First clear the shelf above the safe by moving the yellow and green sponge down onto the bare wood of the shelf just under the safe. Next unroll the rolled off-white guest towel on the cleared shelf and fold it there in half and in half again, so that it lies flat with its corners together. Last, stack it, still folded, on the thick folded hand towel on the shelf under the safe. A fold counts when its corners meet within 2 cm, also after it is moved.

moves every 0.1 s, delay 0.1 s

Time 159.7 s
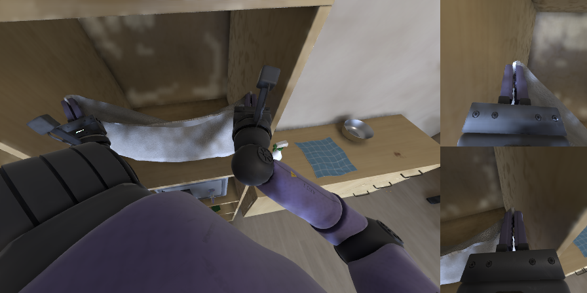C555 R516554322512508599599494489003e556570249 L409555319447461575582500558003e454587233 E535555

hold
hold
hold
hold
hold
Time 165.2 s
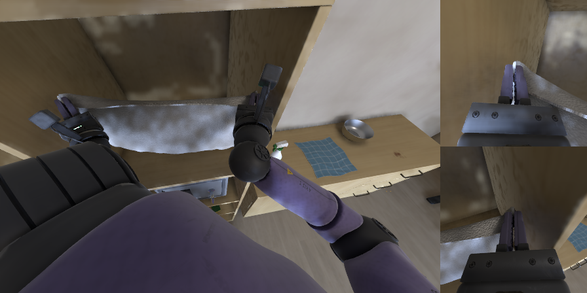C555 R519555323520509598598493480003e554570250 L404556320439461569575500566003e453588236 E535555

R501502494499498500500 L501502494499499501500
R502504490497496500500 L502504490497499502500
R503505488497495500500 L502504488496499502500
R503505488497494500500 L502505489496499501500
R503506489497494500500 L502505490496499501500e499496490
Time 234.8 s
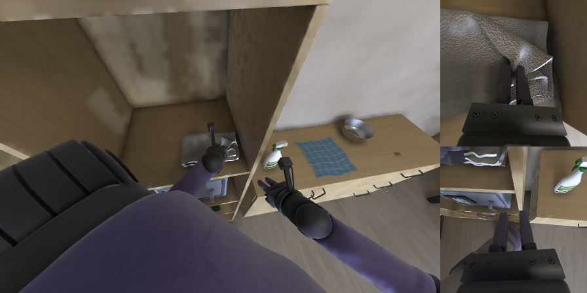C555 R532614294474566570594500535017e579568219 L498625334514566574599486494007e455592256 E535555

hold
hold
L501489503501501501500
L503479507503501502500
L506479512504502503500
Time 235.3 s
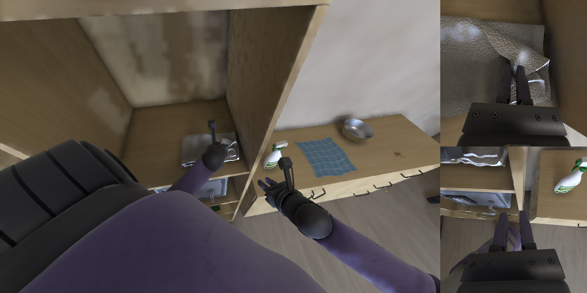C555 R532614294474566570594500535017e579568219 L499622335514566574599487493007e455592257 E535555

L509481516505503504500
L511483519506503503500
L512486519506503503500e513498517
L507491511e510499511
L502496502e504500504
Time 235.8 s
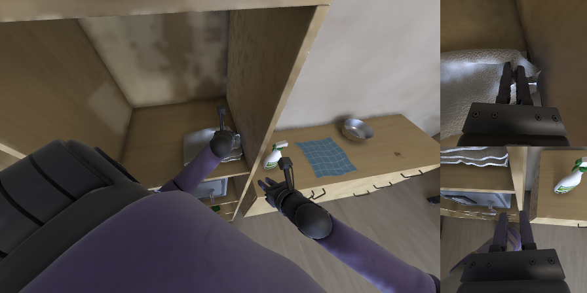C555 R532614293474566570594500535017e579568219 L505612345514559580599495487007e460591265 E535555

hold
hold
hold
hold
hold
hold
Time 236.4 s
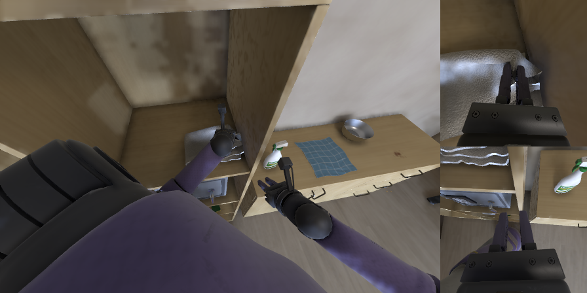C555 R532614293474566570594500535017e580568219 L505612346514559580599494487007e461591266 E535555

L494501493499500501500
L489504488498500501500
L489506488497500500500
L491509490496500500500
L494513493495500500500
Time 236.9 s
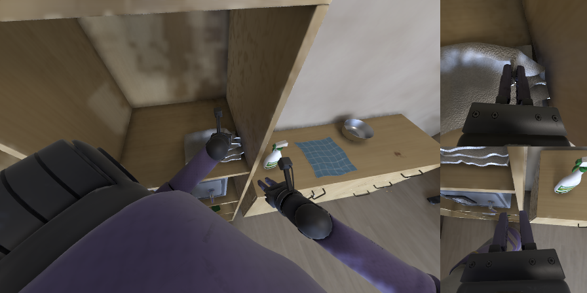C555 R532614293474566570594500535017e579568219 L501614342513562577599494487007e457591263 E535555

L498515495495500500500
L499509497496500500500
L500502498
hold
hold
hold
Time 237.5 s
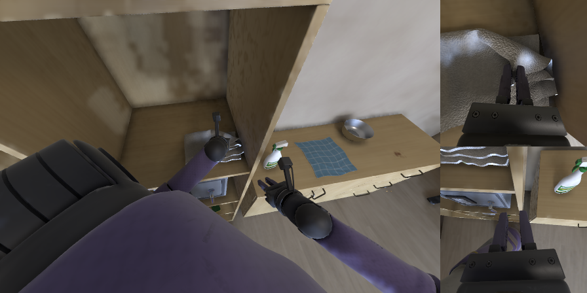C555 R532614293474566570594500535017e579568219 L500619340513567573599494488007e456591263 E535555

hold
L501500505499500500500
L503501511498501500500
L504501513498502501500
L503500513498502501500
L503500512497501501500
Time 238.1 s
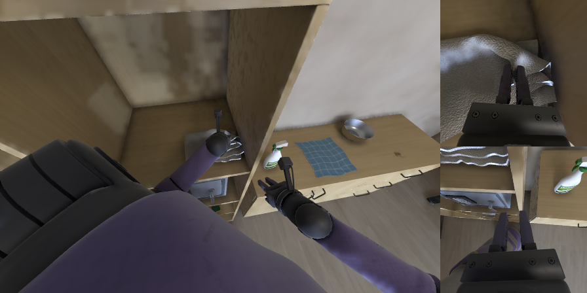C555 R532614294474566570594500535017e580568219 L501620345514569571599494487007e458591268 E535555

L503500511497501501500
L501499506
hold
hold
hold
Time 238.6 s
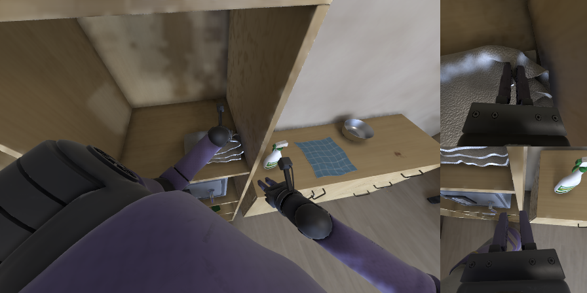C555 R532614293474566570594500535017e579568219 L503620349514572568599494485007e460589273 E535555

hold
hold
L501500499500500500503
L501500499500501500512
L500499500
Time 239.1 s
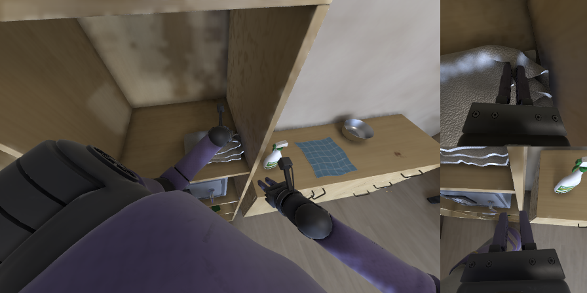C555 R532614293474566570594500535017e579568219 L503620350514572568599494485011e460589273 E535555

L499499500500500500511
L500499499
L501498500
L502496505501501500500e507498505
L503495511503502500500
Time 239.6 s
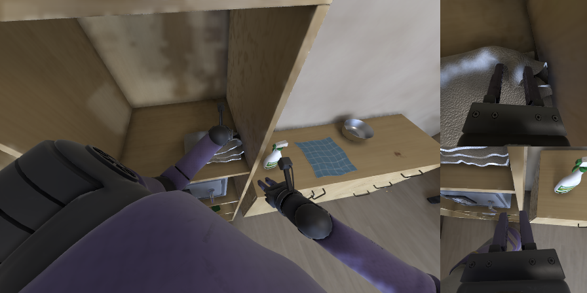C555 R532614293474566570594500535017e579568219 L503620351515572568599494485029e460589274 E535555

L504494514504502500500
L503491513504501500500
L498485508504500500500
L493478501504498501500
L487474493504497503500
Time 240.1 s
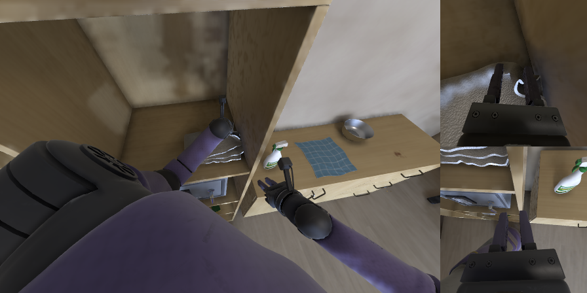C555 R532614293474566570594500535017e579568218 L504615357516567573598496483029e462587278 E535555

L481474486503496503500
L473479477503495502500e486505484
L467484470502494501500e480506475
L464487465501494500500e476503472
L462489464502494500500e474499469
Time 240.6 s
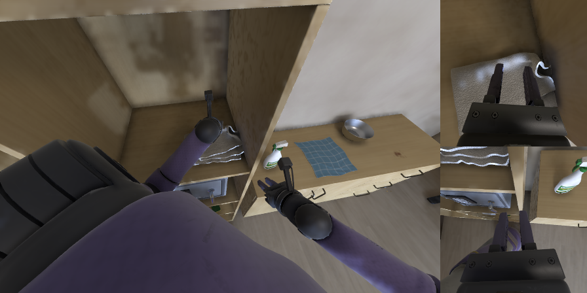C555 R532614293474566570594500535017e579568219 L490603346507563577600500491029e453589270 E535555

L462490464502493500500e474496466
L465490466501494500500e477494468
L478494479500496501500
L492498493
hold
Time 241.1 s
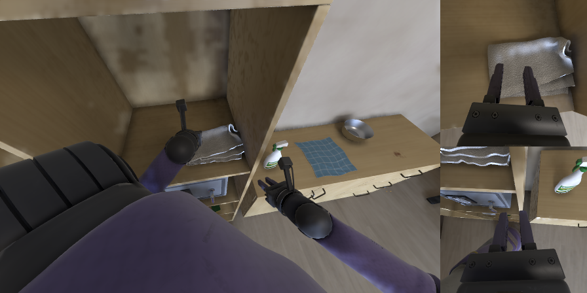C555 R532614294474566570594500535017e580568220 L475598332500562579600500500029e441587254 E535555

hold
L500500498
hold
hold
hold
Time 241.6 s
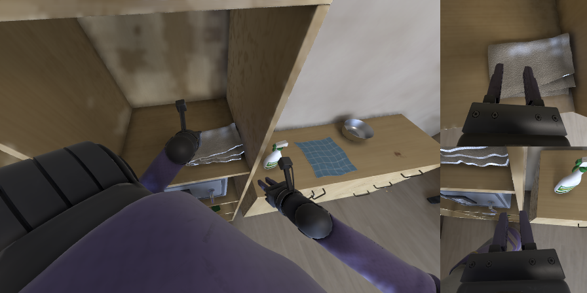C555 R532614293474566570594500535017e580568219 L475598331499562579600500500029e440587253 E535555

hold
hold
hold
L511505502501508500500
L522511504501515500500
L525514504501517500500
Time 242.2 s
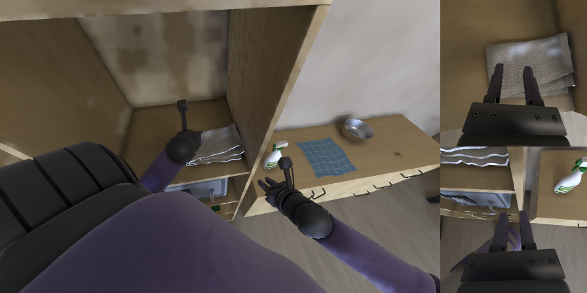C555 R532614294474566570594500535017e580568219 L477599332503561579600501495029e440587254 E535555

L525514505501518500500
L525513504501519500500
L525513504501518500500
L525513504501518501500
L525512503501518501500
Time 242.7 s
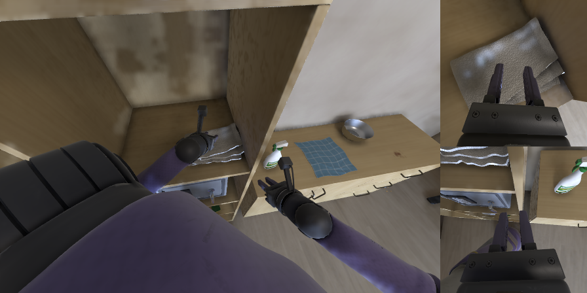C555 R532614294474566570594500535017e580568219 L491607336529560575593502463029e437585262 E535555

L525512502500518500500e496490528
L524513501500518500500e495486532
L522513501500519500500e497484533
L521512500499519500500e500483533
L520511499499518501500e504483533
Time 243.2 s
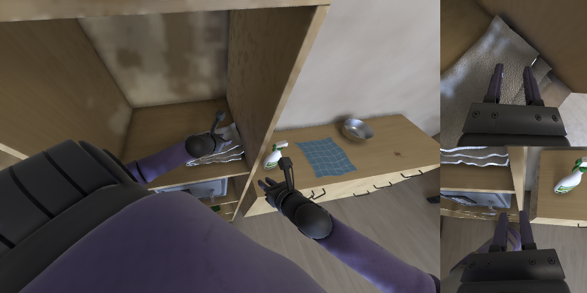C555 R532614293474566570594500535017e580568219 L505615338552560561575504434029e435579276 E535555

L518510498499516501500e507484531
L510506498500510500500
L502501498500504500500
L500499497
hold
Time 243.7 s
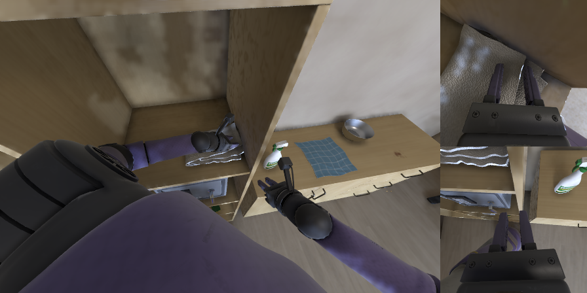C555 R532614293474566570594500535017e579568218 L512620338563561548558504418029e436573287 E535555

hold
hold
L501499498
hold
L501499497
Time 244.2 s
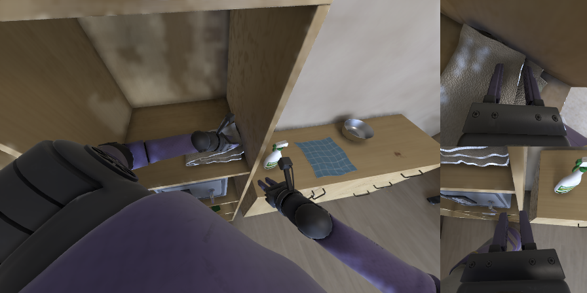C555 R532614293474566570594500535017e580568219 L512619338563561547558503418029e436573288 E535555

hold
hold
L500499498
L500502498
L500509498e505501503
L501513498e507501504
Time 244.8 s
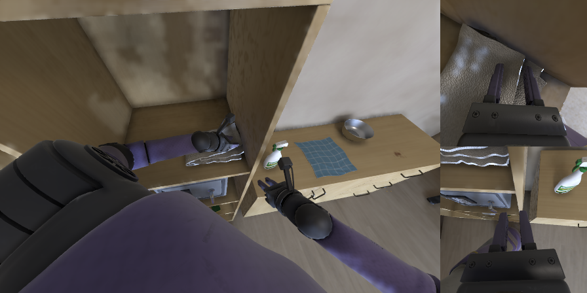C555 R532614293474566570594500535017e580568219 L512620338563561547558503418029e436573288 E535555

L501513498e508502504
L500510498500499501500e506502503
L500504498
L500500497500500500500
hold
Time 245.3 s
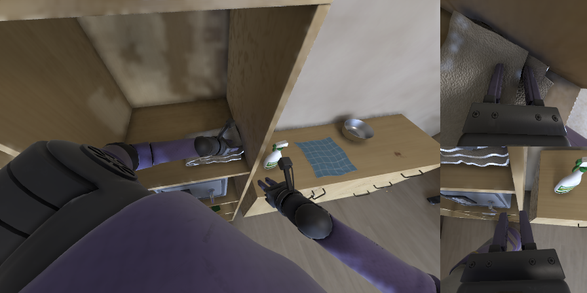C555 R532614293474566570594500535017e580568219 L512626338563562548558504419029e439574288 E535555

hold
L500500498500500500493
L501500497500500500490
hold
L501500496500500500490
L501500496500500500492
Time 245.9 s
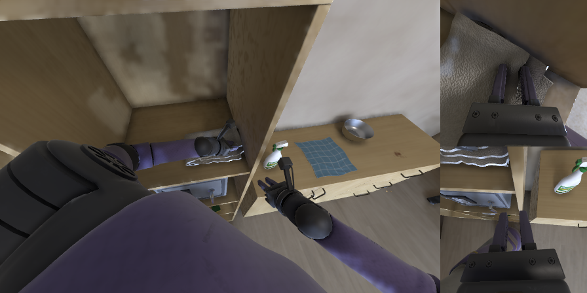C555 R532614293474566570594500535017e580568219 L513626338563562547558503419020e439574288 E535555

L501499497
L501499497500500500497
L502499496
L502499496500500500497
hold
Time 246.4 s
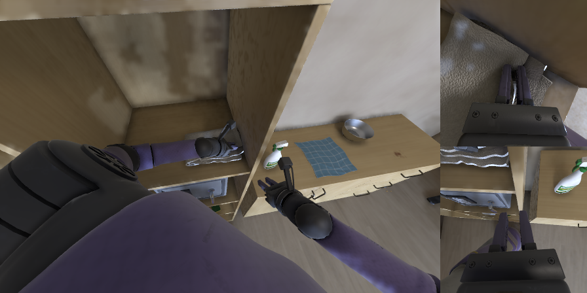C555 R532614293474566570594500535017e580568219 L513626337563562547558503419008e439574288 E535555

L501499497
L501499496
hold
L501498497
hold
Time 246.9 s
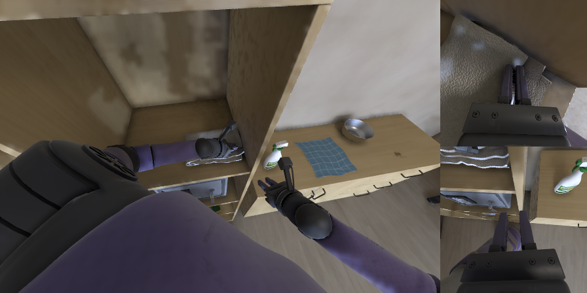C555 R532614293474566570594500535017e580568219 L514626336563562547558503419004e439575288 E535555

L500498498
L500497498
hold
hold
hold
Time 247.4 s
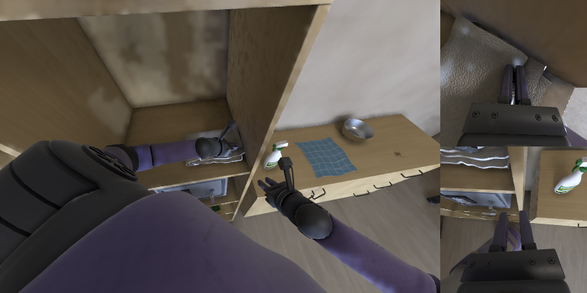C555 R532614293474566570594500535017e580568219 L514625336563562547558503419004e439574288 E535555

L500493495
L500488492
L500490489
L501493487501500500500
L501496485
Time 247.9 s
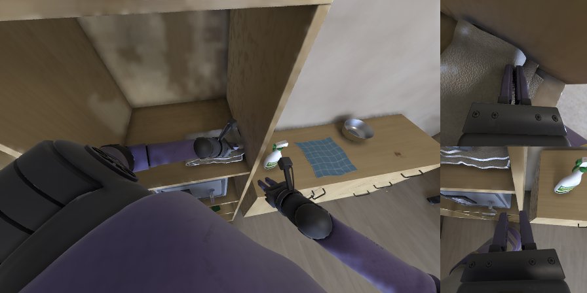C555 R532614293474566570594500535017e580568219 L514621333563562548558504419004e436573287 E535555

L501499485
L501500490
hold
L500499498
hold
L500499498500500500496
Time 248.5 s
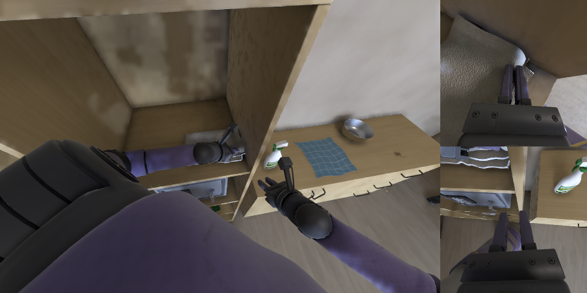C555 R532614293474566570594500535017e580568219 L514621329563561548558504419004e435575284 E535555

L500503497
L500506497499501500510
L500504497
hold
hold
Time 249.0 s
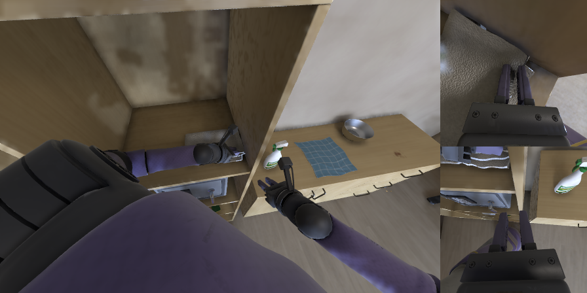C555 R532614293474566570594500535017e580568219 L514623329563562547557503418014e436575284 E535555

L499499498501500500510
hold
L500498498500500500508
L500496498
L499493497501500501500
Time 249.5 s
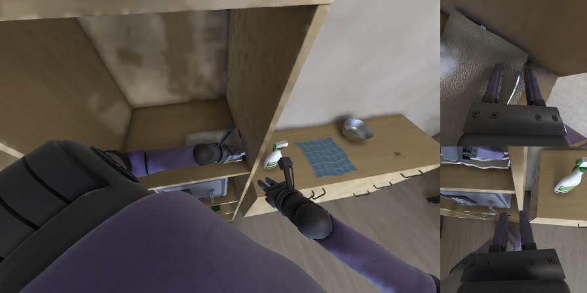C555 R532614293474566570594500535017e580568219 L514623329563562547557503418032e435575284 E535555

L497486496502501501500
L495482495502502501500
L497488496502501501500
hold
L500499498
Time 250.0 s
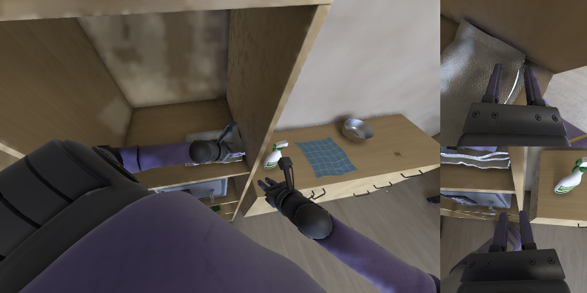C555 R532614293474566570594500535017e580568219 L512617327563561548556507417032e432572285 E535555

hold
L501500498500501500500
L502506498502505501500
L503512498504509502500
L502514498503507502500
L501513498502503501500
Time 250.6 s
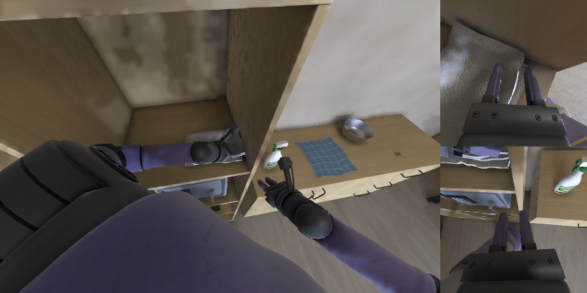C555 R532614293474566570594500535017e580568219 L513620328565561545550510414032e433572286 E535555

L500512498
L500511497
L500506497
hold
L500500498500500500497
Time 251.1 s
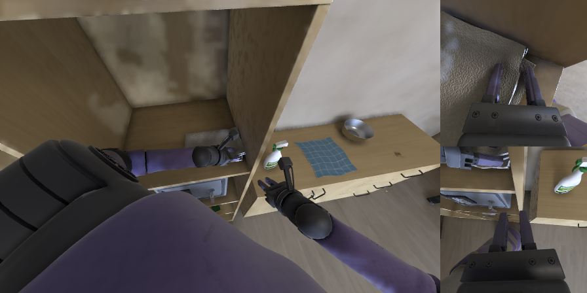C555 R532614293474566570594500535017e580568219 L513626327566561544547512413032e435574285 E535555

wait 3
L500499498
hold
hold
L500499498500500501493
hold
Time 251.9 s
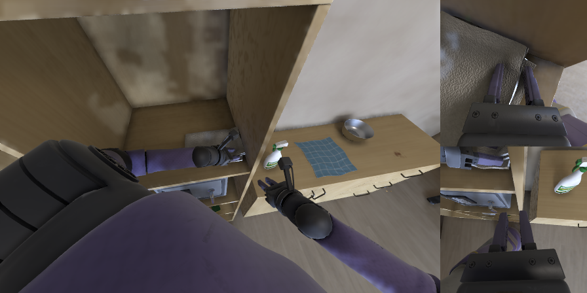C555 R532614293474566570594500535017e580568219 L514626327566561544547512413029e435574285 E535555

L500500498500500500500
hold
L500499497500500500503
hold
L500499498500500500493
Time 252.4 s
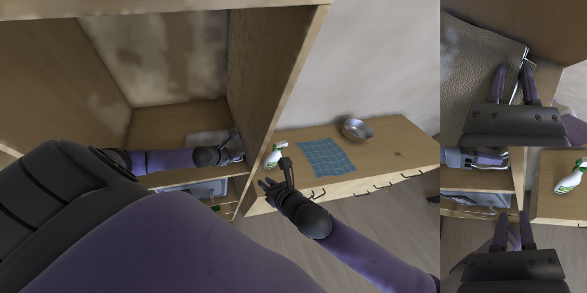C555 R532614293474566570594500535017e580568219 L514626327566561544547512413025e435574285 E535555

L501500498500500500490
L501500498500500500497
L500500498500500500505
hold
L500499498
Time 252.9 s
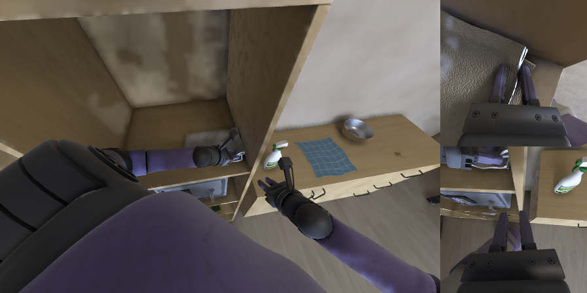C555 R532614293474566570594500535017e580568219 L514627327566561544547512413020e436574285 E535555

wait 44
L500500498500500500490
L500500498500500500490
L500499498500500500490
hold
L500500498500500500504
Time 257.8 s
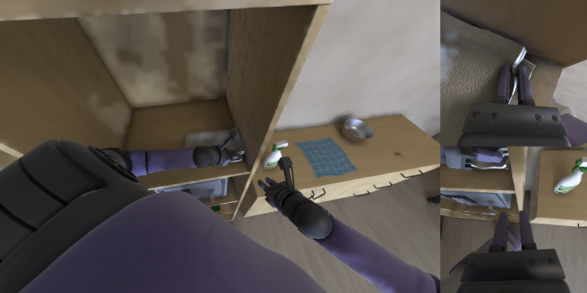C555 R532614293474566570594500535017e580568219 L514626327566561544547512413011e436574285 E535555

hold
L500499498500500500494
L500499497
L500500497500500500493
hold
L500499498500500500503
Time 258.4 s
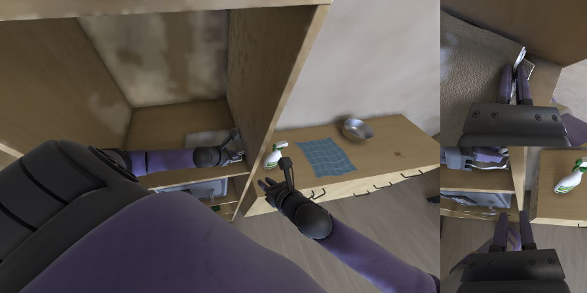C555 R532614293474566570594500535017e580568219 L514627327566561544547512413007e436574285 E535555

hold
L501500498500500500497
L501500498501500500497
L500499498
hold
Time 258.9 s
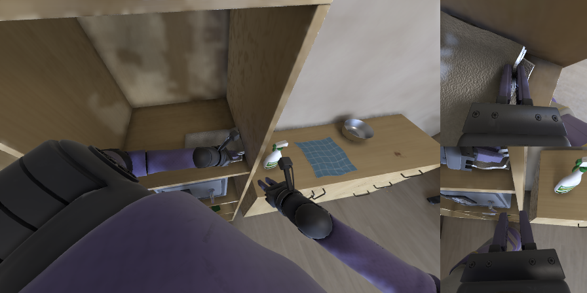C555 R532614293474566570594500535017e580568219 L514627327566561544547512413007e436575285 E535555

hold
hold
L501499497
hold
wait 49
L500498497
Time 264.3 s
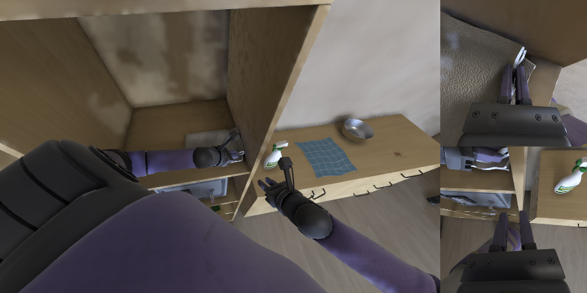C555 R532614293474566570594500535017e580568219 L514626327566561544547512413005e436575285 E535555

hold
L501498498
L501498498
L500498498
L500498498
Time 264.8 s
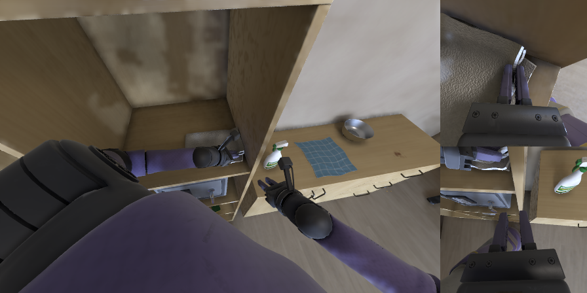C555 R532614293474566570594500535017e580568219 L514626326566561544547512413005e435574285 E535555

hold
hold
L498494498
L497489498
L496489496
L495492494
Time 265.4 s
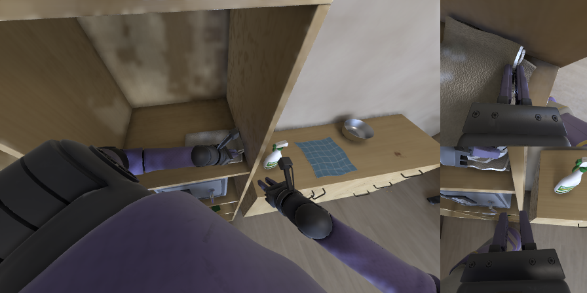C555 R532614293474566570594500535017e580568219 L513623326566561544547512413005e434573285 E535555

L494497491
L494501490
L496506493500500500500
L499509495
L500506496
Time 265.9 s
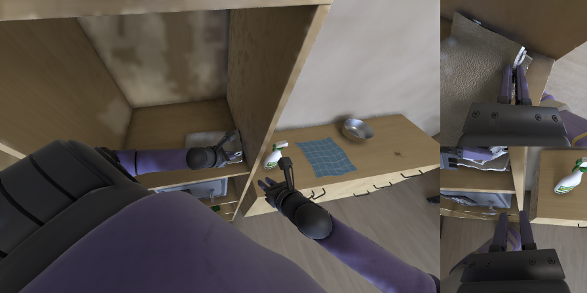C555 R532614293474566570594500535017e580568219 L511623323566561544547512413005e431572284 E535555

hold
hold
L500499498
L500499498500500500505
hold
L501499497500500500514
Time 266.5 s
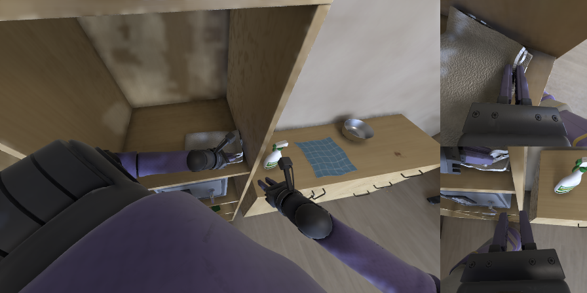C555 R532614293474566570594500535017e580568219 L511624323566561544547512413005e431573283 E535555

L501498496
L501498496500500500510
L501498496
L501498496500500500510
L501499496
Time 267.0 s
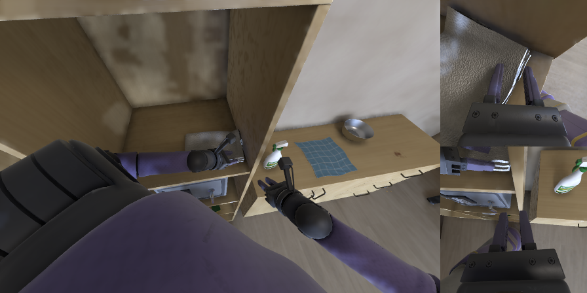C555 R532614293474566570594500535017e580568219 L511624322566561544547512413029e431573283 E535555

L501498497
L499491499500499500500
L497483500499498499500
L495481501498496499500
L493482503498494499500
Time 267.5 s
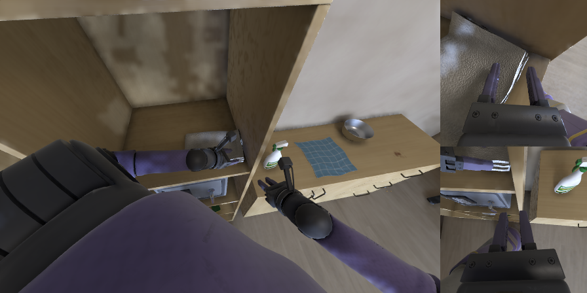C555 R532614293474566570594500535017e580568219 L511620322565561544549511413039e430571283 E535555

L490484504499491498500e494498495
L486486505499487498500e495502490
L483488506499484499500
L482490506500483499500
L482491506500482499500
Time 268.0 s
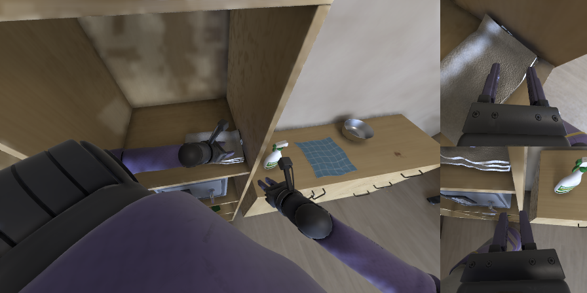C555 R532614293474566570594500535017e580568219 L504612325557561555566507425039e426569280 E535555

L481491507500481499500
L481491506499482499500
L481491506499482499500
L481491506500482498500
L480490505500482499500e504508491
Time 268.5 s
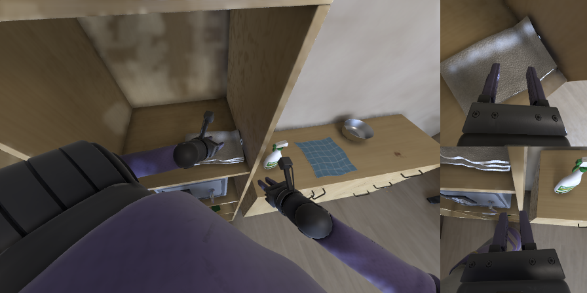C555 R532614294474566570594500535017e580568219 L493607330536561570587504452039e425571275 E535555

L480490505499482499500
L481491505499482499500
L481491505500482499500
L482491505500483499500
L489494502500489499500
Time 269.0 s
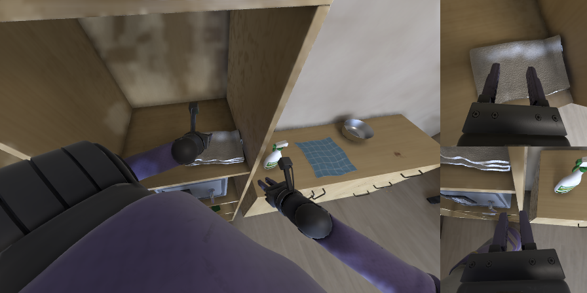C555 R532614294474566570594500535017e580568219 L483603333514562577598501481039e426575272 E535555

hold
hold
R513499485497502499500 L513512501498507501513
R527500472495504499503 L526526504495513502524
R532501468494505499500 L531529504494515502500
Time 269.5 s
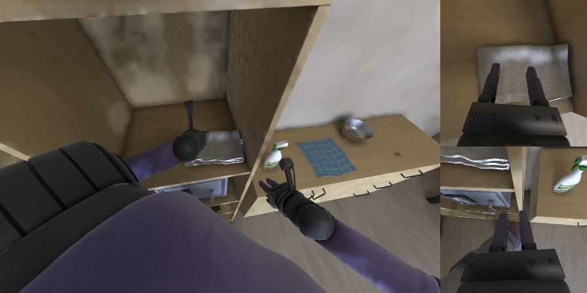C555 R535614291476568569594500533017e581566217 L482603335508563577599500490044e429576272 E535555

R532501468494506498500 L530528504494515502509
R531501469494506498500 L523526503495512501500
R530501469494506499500 L515523502496508500500
R530500468494506499500 L508520500498505500500e512507500
R528500470495505498500 L503518499
